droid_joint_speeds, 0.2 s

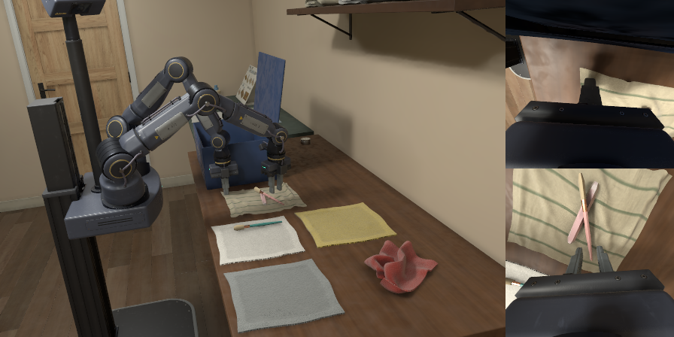R joints -14 66 -12 61 -2 59 -106, 605 -86 62, -5 11 -99, 89 45 1, 27. L joints -29 57 -19 105 -8 26 116, 433 80 13, 0 0 -100, 100 1 0, 0. Torso joints 546. Base. Camera 247 -1635 711, 17 93 -33, 98 -20 -8

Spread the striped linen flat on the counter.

[0.00, 0.00, 0.00, 0.00, 0.00, 0.00, 0.00, 0.76, -0.06, -0.14, -0.01, 0.03, 0.00, 0.11, -0.02, 0.94, 0.000, 0.000, 0.000, 0.00]
